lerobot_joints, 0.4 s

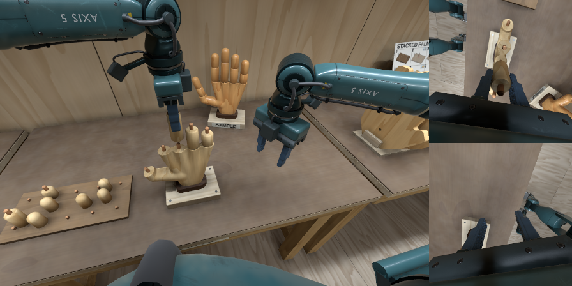R joints 90 59 -88 118 -89 92 -57, 399 -240 201, 0 0 -100, -91 -42 0, 56. L joints 114 7 -106 77 -64 84 154, 478 -15 290, 0 0 -100, 100 -1 0, 31. Torso joints 474. Base. Camera 109 -20 557, 70 -17 -69, -24 -97 0
{"right_j1.pos": 89.9, "right_j2.pos": 59.2, "right_j3.pos": -88.0, "right_j4.pos": 117.6, "right_j5.pos": -89.0, "right_j6.pos": 91.7, "right_j7.pos": -56.7, "right_grip.pos": 51, "left_j1.pos": 113.7, "left_j2.pos": 7.1, "left_j3.pos": -105.5, "left_j4.pos": 76.7, "left_j5.pos": -64.1, "left_j6.pos": 84.3, "left_j7.pos": 154.2, "left_grip.pos": 28, "t1.pos": 474.5, "forward.pos": 0.0, "left.pos": 0.0, "turn_left.pos": 0.0}

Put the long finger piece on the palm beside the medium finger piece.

{"right_j1.pos": 89.9, "right_j2.pos": 59.2, "right_j3.pos": -88.0, "right_j4.pos": 117.6, "right_j5.pos": -89.0, "right_j6.pos": 91.7, "right_j7.pos": -56.7, "right_grip.pos": 51, "left_j1.pos": 112.1, "left_j2.pos": 7.6, "left_j3.pos": -106.6, "left_j4.pos": 78.3, "left_j5.pos": -65.5, "left_j6.pos": 82.2, "left_j7.pos": 154.9, "left_grip.pos": 1, "t1.pos": 474.5, "forward.pos": 0.1, "left.pos": 0.2, "turn_left.pos": 0.0}
